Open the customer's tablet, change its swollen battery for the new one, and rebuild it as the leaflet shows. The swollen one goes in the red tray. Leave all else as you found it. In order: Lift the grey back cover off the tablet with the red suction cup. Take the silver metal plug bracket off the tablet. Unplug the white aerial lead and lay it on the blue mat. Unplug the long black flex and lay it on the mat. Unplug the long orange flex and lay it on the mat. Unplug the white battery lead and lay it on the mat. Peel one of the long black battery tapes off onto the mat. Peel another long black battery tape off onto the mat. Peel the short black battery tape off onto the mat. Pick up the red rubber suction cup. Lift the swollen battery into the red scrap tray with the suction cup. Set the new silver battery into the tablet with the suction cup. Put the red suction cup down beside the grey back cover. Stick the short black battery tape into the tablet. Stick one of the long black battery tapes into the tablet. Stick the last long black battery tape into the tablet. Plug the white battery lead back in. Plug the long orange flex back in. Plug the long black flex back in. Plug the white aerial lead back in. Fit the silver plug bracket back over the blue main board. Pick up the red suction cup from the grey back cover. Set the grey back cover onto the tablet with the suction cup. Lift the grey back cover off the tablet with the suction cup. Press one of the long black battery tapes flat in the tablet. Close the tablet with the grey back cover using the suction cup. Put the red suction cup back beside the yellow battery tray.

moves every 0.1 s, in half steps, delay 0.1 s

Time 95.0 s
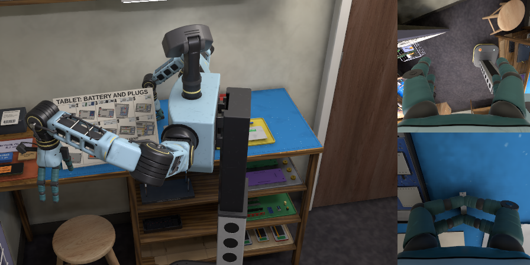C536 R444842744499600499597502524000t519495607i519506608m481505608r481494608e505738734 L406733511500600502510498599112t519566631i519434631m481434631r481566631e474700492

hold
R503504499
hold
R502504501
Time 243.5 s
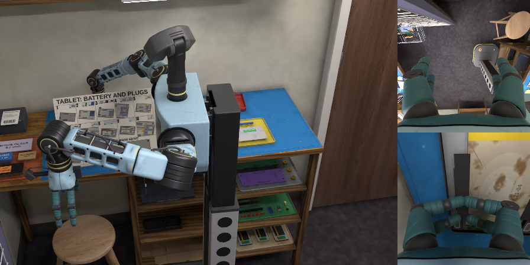C536 R385842761502600509525508403000t519495607i519505607m481511608r481487610e444751723 L419733490500600502487498599112t519566631i519434631m481434631r481566631e490700487

hold
R503500500503500500500
R503500500503500500500
hold
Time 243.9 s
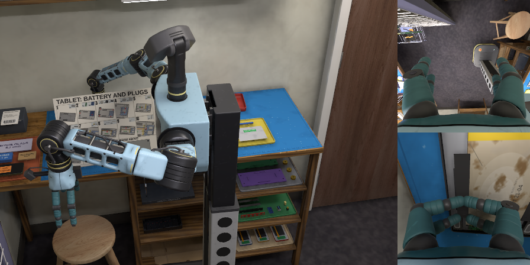C536 R385842761502599510525510404000t519495607i519505607m481511608r481487610e445751723 L419733490500600502487498599112t519566631i519434631m481434631r481566631e490700487

hold
hold
Rt500506496i500491493m500488491r500515488
Rt500508493i500487489m500484487r500518484
Rt500509493i500487488m500483486r500519483
Ri500486488
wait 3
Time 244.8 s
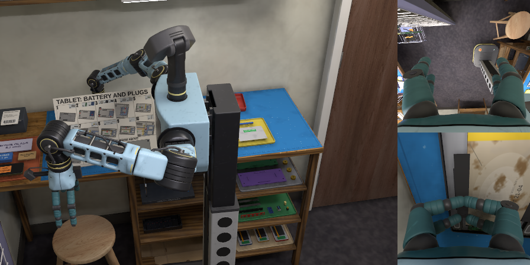C536 R385842761502599511525510404000t519495607i519505607m481511608r481488610e445751723 L419733489500600502487498599112t519566631i519434631m481434631r481566631e490700487

hold
hold
hold
R502500501t500509493i500486488m500489492r500511492
R500500500
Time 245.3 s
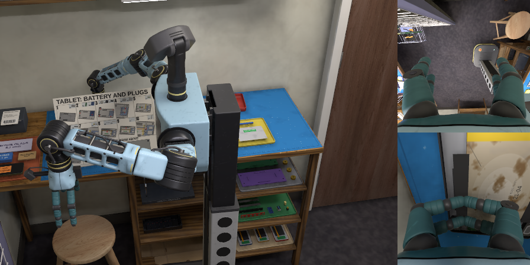C536 R385842761502599511525510404000t519495607i519505607m481505604r481495604e445751723 L419733490500600502487498599112t519566631i519434631m481434631r481566631e490700487

R501500498502500501500
R501500498m500489491r500511491
R501500498504500501500t500510493
R501502498
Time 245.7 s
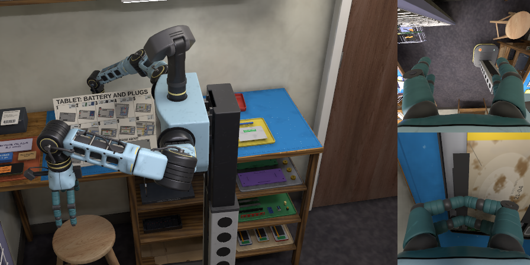C536 R385842761502599513524512404000t519495607i519505607m481505605r481495606e445751723 L419733490500600502487498599112t519566631i519434631m481434631r481566631e490700487

R501502498504500501500i500485488m500488491
R503502500504500501500i500485487
R503502500504500501500
R503500500504500501500r500512490
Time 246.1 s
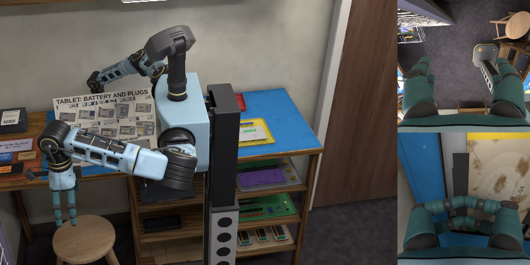C536 R385842761501599515524514404000t519495607i519505607m481505605r481495605e445750723 L419733489500600502487498599112t519566631i519434631m481434631r481566631e490700487

hold
R501500498504500501500
hold
R501500498504500501500
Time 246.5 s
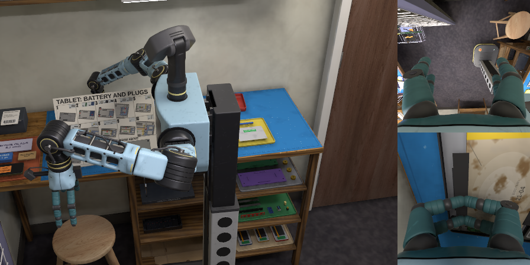C536 R385842761501599517524516404000t519495607i519505607m481505605r481495605e446750724 L419733490500600502487498599112t519566631i519434631m481434631r481566631e490700487

hold
R503500500504500501500
hold
R503502500
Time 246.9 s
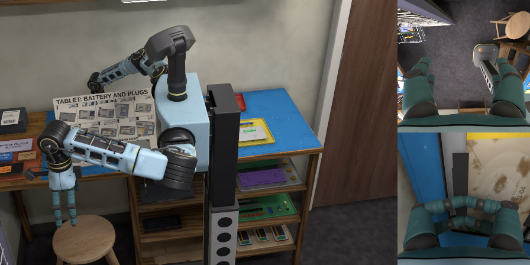C536 R385842761500598519524518405000t519495607i519505607m481505605r481495606e446750724 L419733490500600502487498599112t519566631i519434631m481434631r481566631e490700487

R503502500502500501500
hold
hold
hold
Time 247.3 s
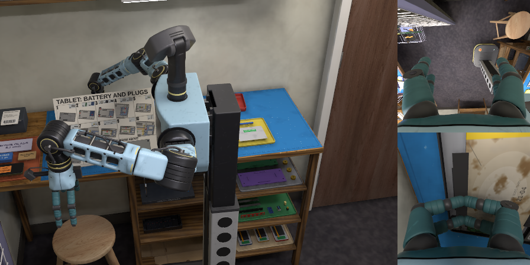C536 R385842761500598519524519405000t519495607i519505607m481505605r481495606e447749724 L419733489500600502487498599112t519566631i519434631m481434631r481566631e490700487

R500494500491500499500i500485487
R500488500481500499500t500505495i500490492m500493495r500507494
R499482502473500500500t500496499i500501498m500502500r500498500
R499480502470498500500t500490502i500509502m500509503r500491503
R500484500477498501500t500491502i500510502m500510503r500491503
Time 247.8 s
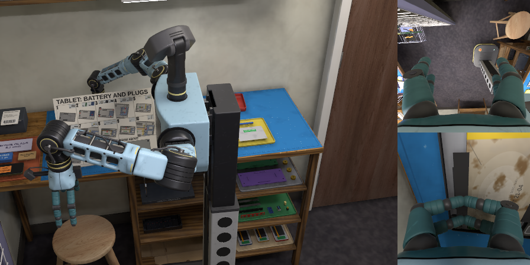C536 R385840761500600507524507403000t519491607i519507607m481508606r481492607e445750723 L419733490500600502487498599112t519566631i519434631m481434631r481566631e490700487

hold
hold
hold
hold
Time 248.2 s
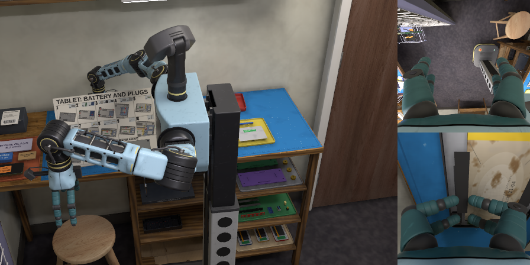C536 R385840761500600501525501403014t519485609i519515609m481515609r481485609e444751723 L419733490500600502487498599112t519566631i519434631m481434631r481566631e490700487

R504498501r500499500
R512498507502502501500 B501500503
R523498512502504501500 B502499508
R529498514500504500500 B503499510
R523498510 B502499507
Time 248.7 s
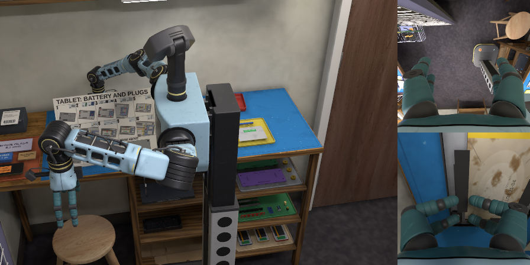C536 R384840761500600502525502403014t519485609i519515609m481515609r481485609e443750723 L421733488499600502485498599112t519566631i519434631m481434631r481566631e492700487

R515498506500502500500
R507498500
hold
hold
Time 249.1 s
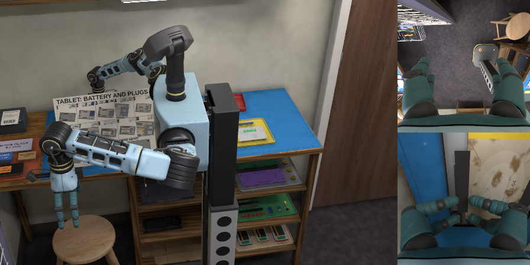C536 R385840761500600502525502403014t519485609i519515609m481515609r481485609e444749723 L421733488499600502484498599112t519566631i519434631m481434631r481566631e492700487

hold
hold
hold
hold
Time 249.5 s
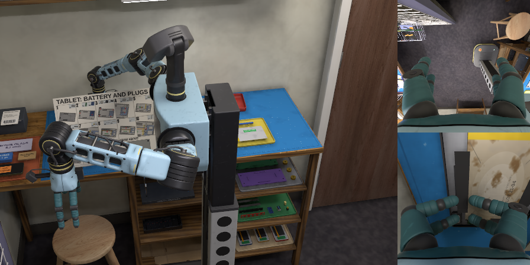C536 R385840761500600502525502403014t519485609i519515609m481515609r481485609e444749723 L421733488499600502484498599112t519566631i519434631m481434631r481566631e492700487

hold
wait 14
R491500496
R479500494
R469502491
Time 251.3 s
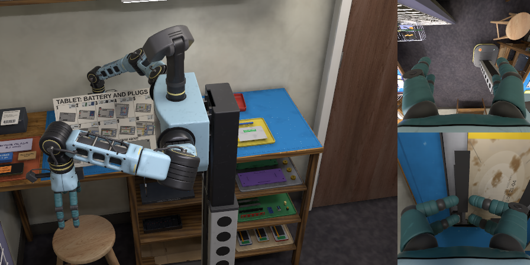C536 R383840761500600502525502403014t519485609i519515609m481515609r481485609e442750723 L421733488499600502484498599112t519566631i519434631m481434631r481566631e492700487

R466502492
R467502490
R470502490
R479502494
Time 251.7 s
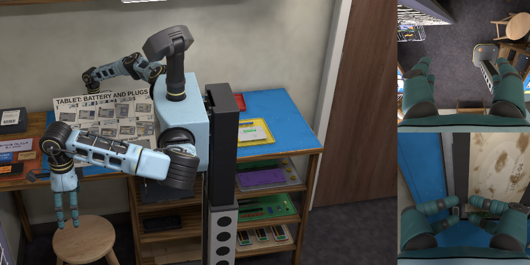C536 R377840759500600502525502403014t519485609i519515609m481515609r481485609e437754719 L421733488499600502484498599112t519566631i519434631m481434631r481566631e492700487

R490500497
hold
R501498498499500502500
hold
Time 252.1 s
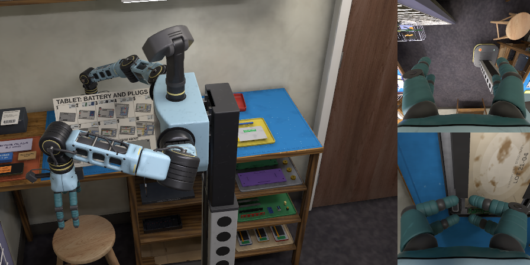C536 R376840759500600502525502403014t519485609i519515609m481515609r481485609e435755717 L421733488499600502484498599112t519566631i519434631m481434631r481566631e492700487

hold
hold
R503500500
R503502502
hold
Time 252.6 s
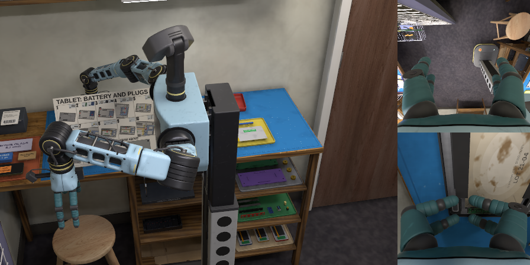C536 R376841759499600501525501403014t519485609i519515609m481515609r481485609e435755717 L421733488499600502484498599112t519566631i519434631m481434631r481566631e492700487

R502502504
hold
hold
hold
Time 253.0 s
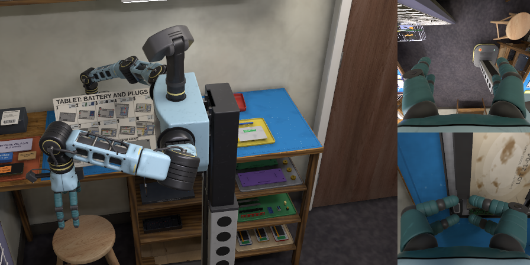C536 R376841760499600501525501403014t519485609i519515609m481515609r481485609e434756716 L421733488499600502484498599112t519566631i519434631m481434631r481566631e492700487

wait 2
R503500500
R503502500
R503504500
hold
R501502498
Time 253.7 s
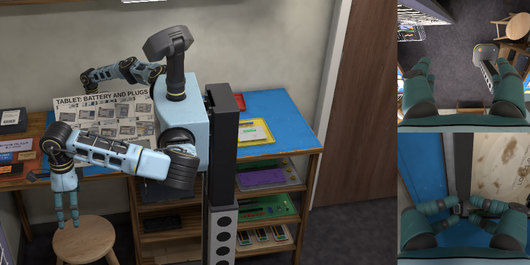C536 R376842760499600501525501403014t519485609i519515609m481515609r481485609e433756716 L421733488499600502484498599112t519566631i519434631m481434631r481566631e492700487

R501504498
hold
R503498500
hold
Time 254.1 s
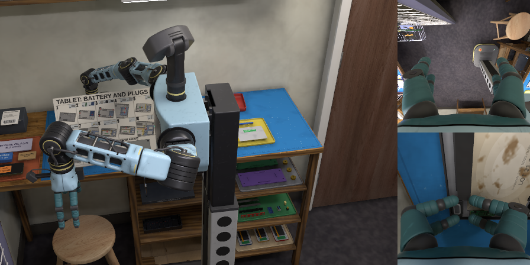C536 R376842760499600501524501403014t519485609i519515609m481515609r481485608e433757715 L421733488499600502484498599112t519566631i519434631m481434631r481566631e492700487

Rr500500502
hold
Rr500499502
R502498497
hold
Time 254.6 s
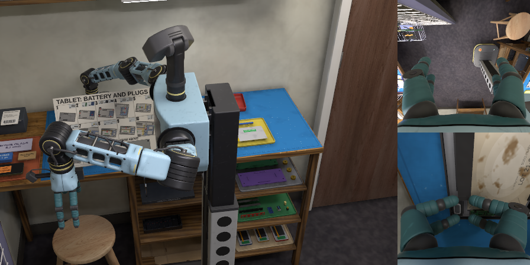C536 R376842760499600501525501403014t519485609i519515609m481515609r481485609e433756716 L421733488499600502484498599112t519566631i519434631m481434631r481566631e492700487

R502500497
Rr500499501
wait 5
Rt500505500i500495500m500495500r500505500
hold
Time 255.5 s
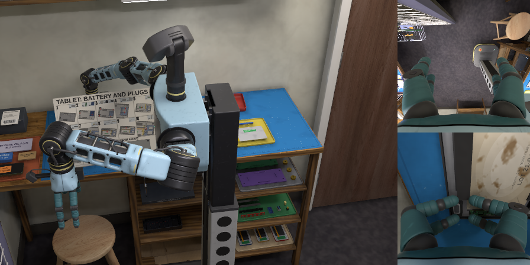C536 R376842760499600501524501403013t519485609i519515609m481515609r481485609e434756716 L421733488499600502484498599112t519566631i519434631m481434631r481566631e492700487

Rt500505500i500495500r500505500
Rt500500499i500500499m500495500r500505500
Rt500500499i500500499m500495500r500505500
Rm500495500r500505500
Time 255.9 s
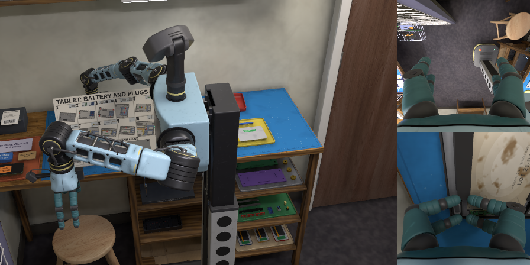C536 R376842760499600501525501403009t519487609i519513610m481509609r481491609e434756716 L421733488499600502484498599112t519566631i519434631m481434631r481566631e492700487

Ri500499499m500498500r500502500
Rt500502499i500497498m500499498r500501498
Rt500503498i500494497m500497497r500503497
Rt500504497i500493496m500496496r500504496
Rr500504497
Ri500494496
Rt500504498m500497498
hold
Rt500505497i500493495m500496497r500504497
Rt500507496i500489493m500493495r500507495
Rt500508495i500488492m500492494r500508494
R503500500501500498500
hold
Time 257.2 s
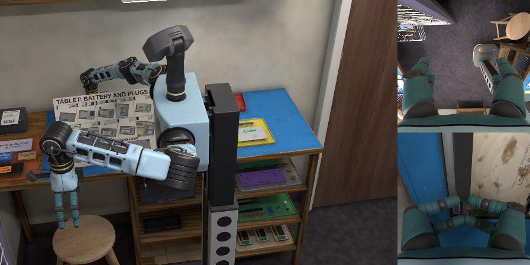C536 R376842760499600501524501403009t519487609i519513609m481506607r481495607e433756716 L421733488499600502484498599112t519566631i519434631m481434631r481566631e492700487

R503500500502500497500
hold
R503498500501500496500
Rt500504498i500493495m500491494r500509494
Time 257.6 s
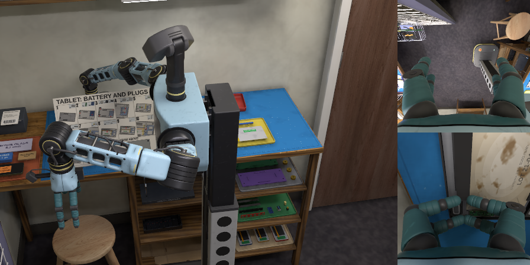C536 R376842760501600502524502403000t519493605i519505605m481506607r481495607e432757715 L421733488500600502484498599112t519566631i519434631m481434631r481566631e492700487

R501498498501500496500t500503499i500495498
R503498500500500500500t500502504i500499505m500499502r500501502
Ri500499504
Rt500501502i500500502m500500501r500500501
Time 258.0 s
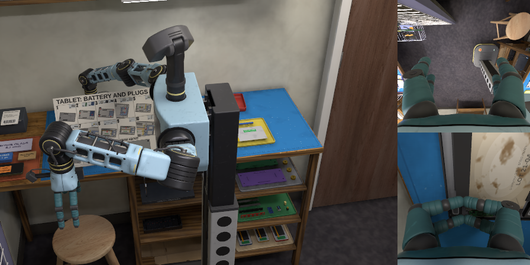C536 R376842760503600502524501403000t519493608i519506608m481506609r481494609e431757714 L421733488500600502484498599112t519566631i519434631m481434631r481566631e492700487

Rt500502498i500495497m500494497r500506497
Rt500505495i500491493m500489493r500510493
Rt500506494i500490491m500488491r500512491
R503498500499500504500t500503497i500495495m500494494r500506494
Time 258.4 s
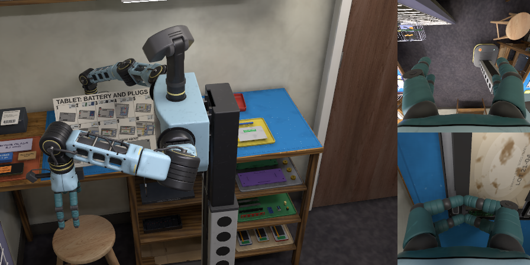C536 R376842760502600502524501403000t519494608i519505608m481505610r481495609e431757714 L421733488499600502484498599112t519566631i519434631m481434631r481566631e492700487

R503496500500500507500t500496500i500504499m500503498r500497498
R503494500498500509500t500491501i500510501m500509500r500491500
R503494500498500509500m500509500r500491500
R503494500498500509500i500507501r500493501
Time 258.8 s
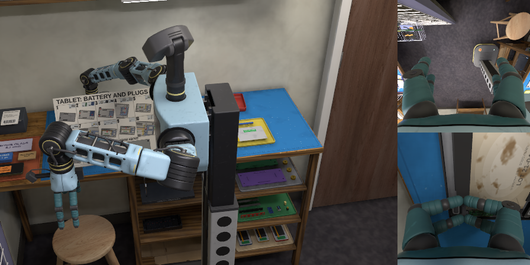C536 R376842760498600501524502403009t519487609i519512609m481512609r481488609e435756717 L421733488499600502484498599112t519566631i519434631m481434631r481566631e492700487

R503494500498500509500
Rt500499500
R503496500499500504500
hold
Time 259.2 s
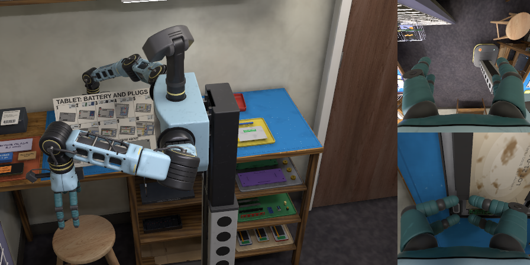C536 R376841760494600501524502403014t519485609i519515609m481515609r481485609e437754719 L421733488499600502484498599112t519566631i519434631m481434631r481566631e492700487

hold
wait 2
R503500500
hold
R503502500
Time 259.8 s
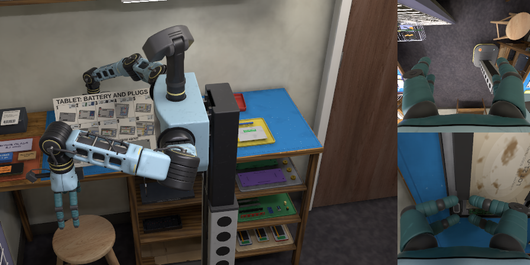C536 R376841760494600501524502403014t519485609i519515609m481515609r481485609e438754719 L421733488499600502484498599112t519566631i519434631m481434631r481566631e492700487

R501502498
R501502498
R501502498
R501502498
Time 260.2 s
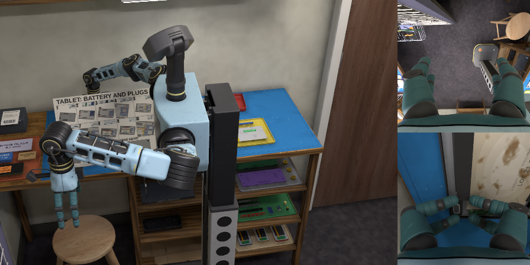C536 R376842760494600501524502403014t519485609i519515609m481515609r481485609e437755719 L421733488499600502484498599112t519566631i519434631m481434631r481566631e492700487

R501504498
hold
R503498500
Ri500501501
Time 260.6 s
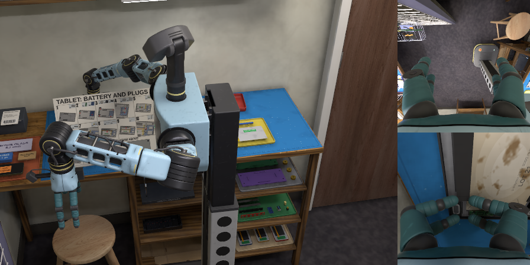C536 R376842760494600501524502403014t519485609i519515608m481515609r481485609e437755718 L421733488499600502484498599112t519566631i519434631m481434631r481566631e492700487

hold
Ri500501501
Ri500501502
hold
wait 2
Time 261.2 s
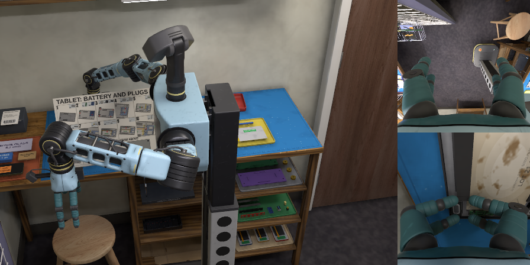C536 R376842760494600501524502403014t519485609i519515609m481515609r481485609e437755719 L421733488499600502484498599112t519566631i519434631m481434631r481566631e492700487

hold
R501502498
hold
R503500500
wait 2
Rt500501500i500500501m500499500r500501500
Rt500505500i500495500m500495500r500505500
hold
Rt500505500i500495500m500495500r500505500
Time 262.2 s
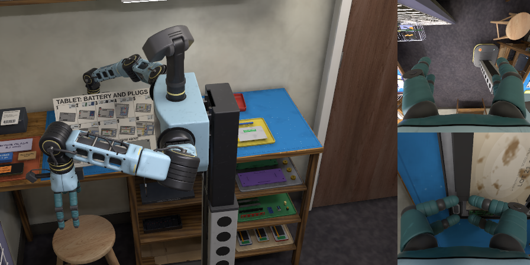C536 R376842760494600501524502403010t519487609i519513609m481513609r481487609e437755719 L421733488499600502484498599112t519566631i519434631m481434631r481566631e492700487

Rt500499500i500500499m500495500r500505500
R501502498i500500499m500495500r500505500
Rm500495500r500505500
R501500498t500502499i500498499m500500499r500501499
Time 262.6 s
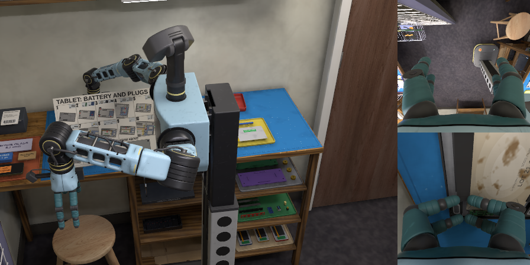C536 R376842760494600501524502403010t519487609i519513609m481507609r481493609e437755719 L421733488499600502484498599112t519566631i519434631m481434631r481566631e492700487

Rt500504498i500496498m500498497r500502497
Rt500505498i500494497m500496496r500504496
Rt500505497
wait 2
Rt500505496i500492495m500496496r500504496
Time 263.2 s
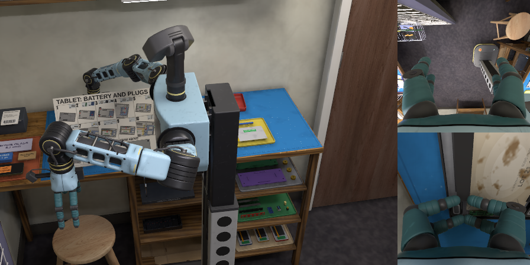C536 R376842760494600501524502403009t519487609i519512609m481506608r481494608e437755719 L421733488499600502484498599112t519566631i519434631m481434631r481566631e492700487

Rt500507495i500489493m500493494r500508494
Rt500508495i500489492m500492494
hold
Rr500507494
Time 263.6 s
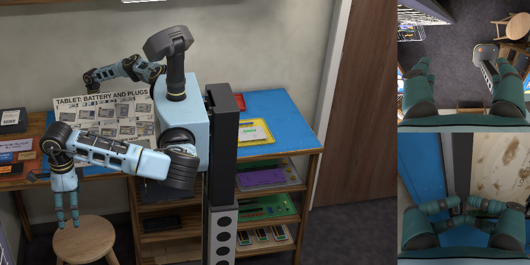C536 R376842760494600501524502403008t519488609i519512609m481506607r481495607e437755719 L421733488499600502484498599112t519566631i519434631m481434631r481566631e492700487

R501502498
hold
R501500498
hold
hold
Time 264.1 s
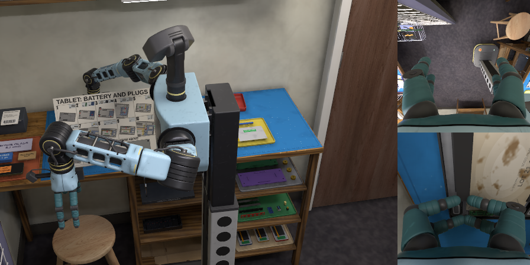C536 R376842760494600501524502403008t519488609i519512609m481506607r481495607e437755719 L421733488499600502484498599112t519566631i519434631m481434631r481566631e492700487

hold
R503500500500500500500
hold
R501500498500500497500
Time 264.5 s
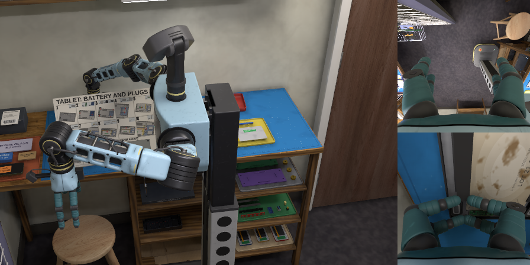C536 R376842760494600501524502403008t519488609i519512609m481506607r481495607e437755719 L421733488499600502484498599112t519566631i519434631m481434631r481566631e492700487

R501498498501500496500
hold
R501500498501500496500
hold
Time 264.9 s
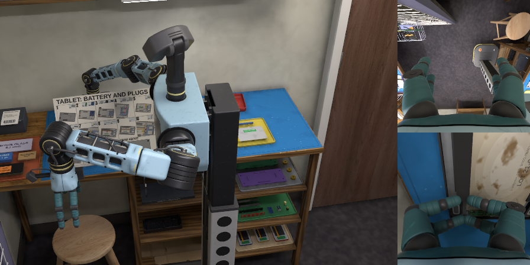C536 R376842760497600501524502403007t519489609i519512609m481506607r481495607e435755718 L421733488499600502484498599112t519566631i519434631m481434631r481566631e492700487

R503500500501500496500
hold
R502500501502500497500
R501498498502500497500
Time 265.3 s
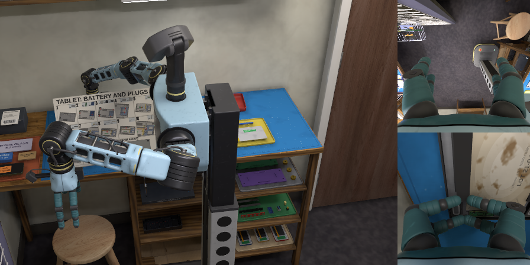C536 R376842760499600501524501403007t519489609i519512609m481506607r481495607e434756716 L421733488500600502484498599112t519566631i519434631m481434631r481566631e492700487

R501498498501500496500
R500498500501498496500
R500500500501498496500
hold
